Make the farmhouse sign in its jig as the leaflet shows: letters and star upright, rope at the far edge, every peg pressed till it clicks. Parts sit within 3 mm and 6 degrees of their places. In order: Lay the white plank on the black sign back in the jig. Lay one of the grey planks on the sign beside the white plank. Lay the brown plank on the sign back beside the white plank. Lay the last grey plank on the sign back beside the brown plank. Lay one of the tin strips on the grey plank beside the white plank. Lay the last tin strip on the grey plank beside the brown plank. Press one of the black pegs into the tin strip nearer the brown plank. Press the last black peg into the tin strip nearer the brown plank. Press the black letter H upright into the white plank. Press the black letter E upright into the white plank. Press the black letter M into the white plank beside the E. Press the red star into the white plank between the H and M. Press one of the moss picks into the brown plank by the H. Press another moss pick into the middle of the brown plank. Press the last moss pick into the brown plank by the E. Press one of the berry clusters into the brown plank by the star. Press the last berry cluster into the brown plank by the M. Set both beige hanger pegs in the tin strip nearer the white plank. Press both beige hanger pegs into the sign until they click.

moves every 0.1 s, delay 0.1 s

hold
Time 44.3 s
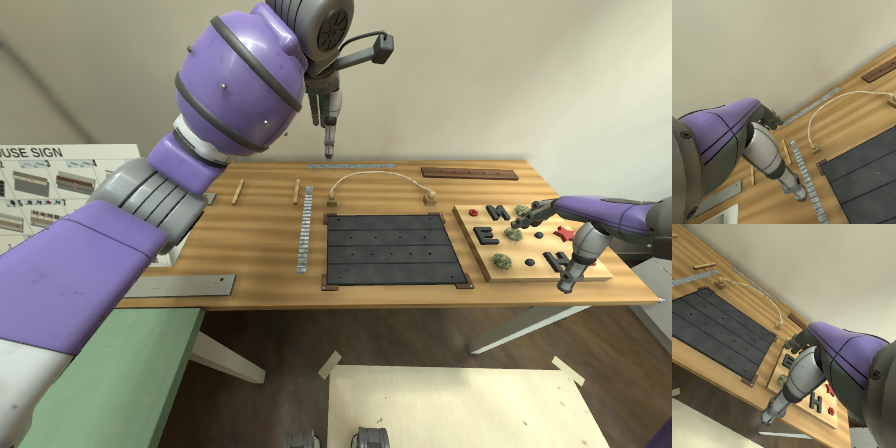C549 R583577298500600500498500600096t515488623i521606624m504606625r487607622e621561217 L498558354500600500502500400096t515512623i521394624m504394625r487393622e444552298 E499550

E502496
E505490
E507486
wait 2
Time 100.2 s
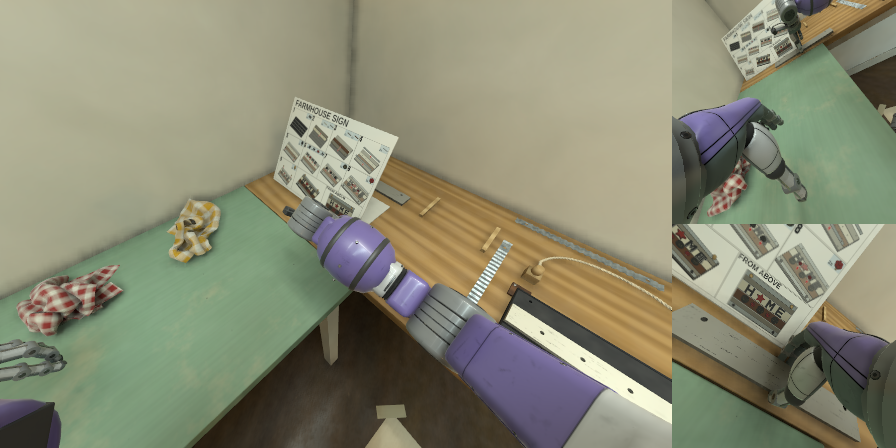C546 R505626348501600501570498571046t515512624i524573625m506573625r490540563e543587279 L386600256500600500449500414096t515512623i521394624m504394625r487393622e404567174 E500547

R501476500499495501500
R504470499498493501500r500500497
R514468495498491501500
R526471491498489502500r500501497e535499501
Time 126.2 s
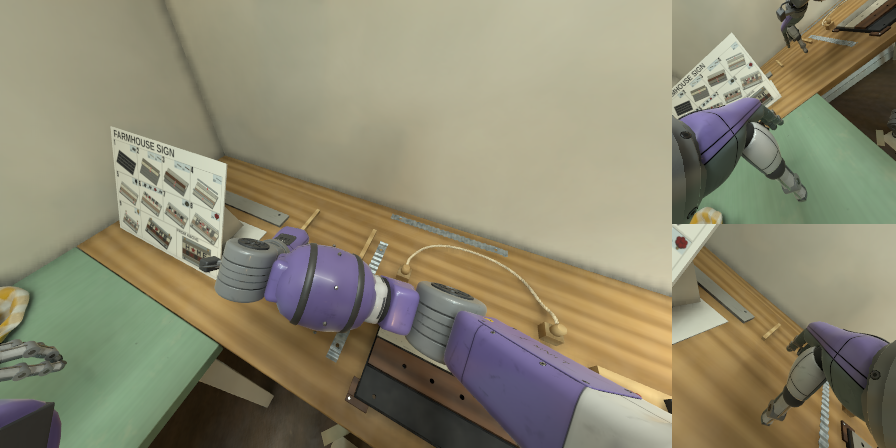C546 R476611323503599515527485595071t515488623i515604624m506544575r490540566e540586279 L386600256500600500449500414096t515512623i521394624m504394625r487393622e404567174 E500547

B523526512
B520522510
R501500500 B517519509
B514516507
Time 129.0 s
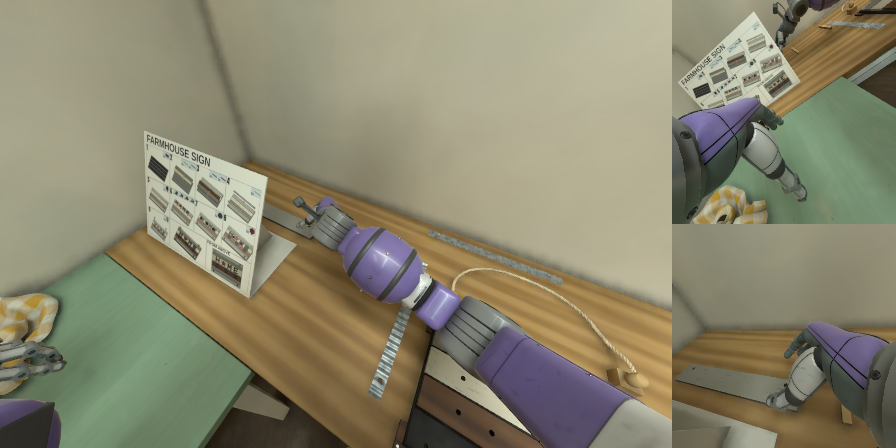C546 R482615364439570536551500586044t515506624i515587625m506544575r490540566e554591275 L386600256500600500449500414096t515512623i521394624m504394625r487393622e404567174 E500547

hold
R499509499
R498518499
R498523498
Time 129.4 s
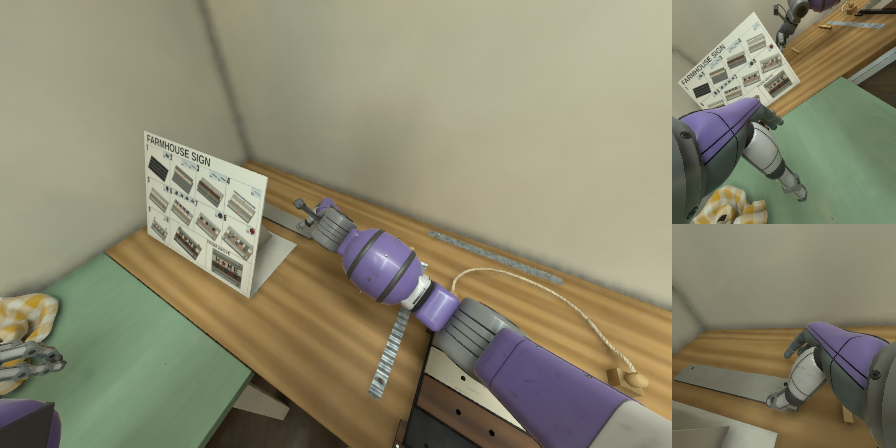C546 R481619364439571536551500586044t515506624i515587625m506544575r490540566e553592274 L386600256500600500449500414096t515512623i521394624m504394625r487393622e404567174 E500547

R499522498500500499500
R500520499
R500515500
R500513500500501500500e499501499
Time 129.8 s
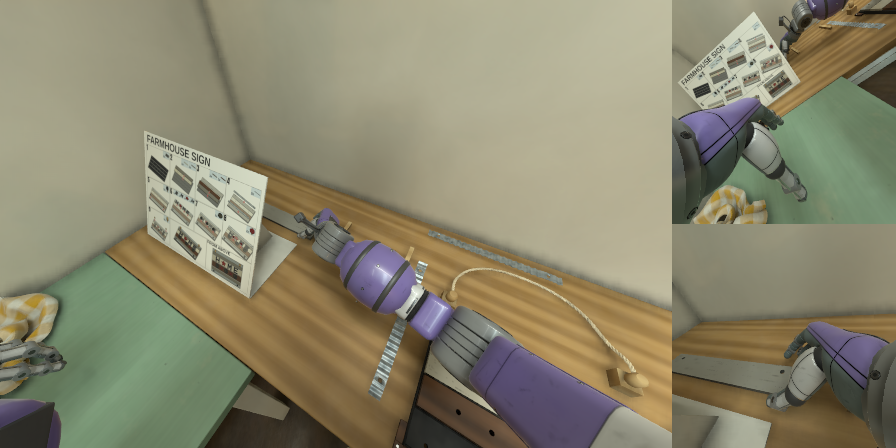C546 R481627363439571536551500586044t515506624i515587625m506544575r490540566e551593271 L386600256500600500449500414096t515512623i521394624m504394625r487393622e404567174 E500547

R500511500
R500506500
hold
Rt499502500i500497500
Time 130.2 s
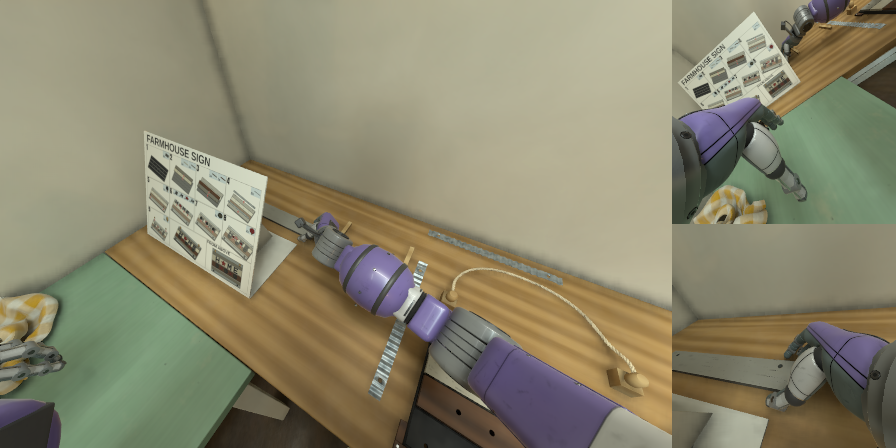C546 R481629363440571536552500586044t516507625i515587625m506544575r490540566e551593272 L386599256500600500449500414096t515512623i521394624m504394625r487393622e404567174 E500547

Rt499504500i500495500
Ri500494500
Rt499504500i500495500
Rt499504500i500495500
Ri499495500
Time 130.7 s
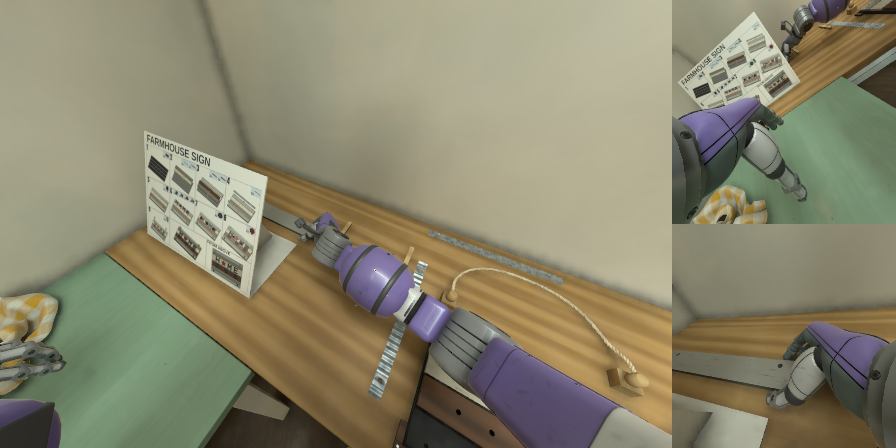C546 R481629363440571536552500586038t516509625i516582625m506544575r490540566e551594271 L386599256500600500449500414096t515512623i521394624m504394625r487393622e404567174 E500547

Rt498504500i499495500
Ri499495500
R500502500t499504500i500495500
R500501500t499504500i500495500
R500498500t499505499i500495499
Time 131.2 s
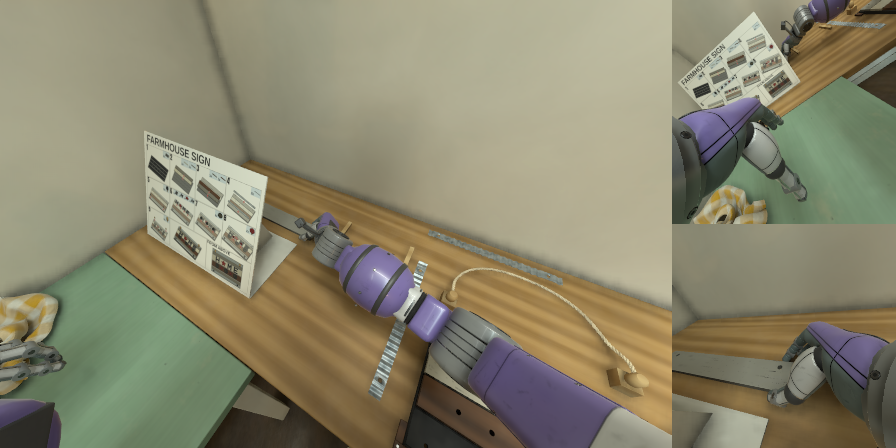C546 R481629363440571537552500586033t516512625i515577626m506544575r490540566e551594272 L386599256500600500449500414096t515512623i521394624m504394625r487393622e404567174 E500547

R501495501t500518497i502482496m500500497r500500498
R506494507t502530493i504471491r500500497
R511497514t502535492i504467490m500500497r500500497
R514499517t503536491i504466489m500500497r500500497
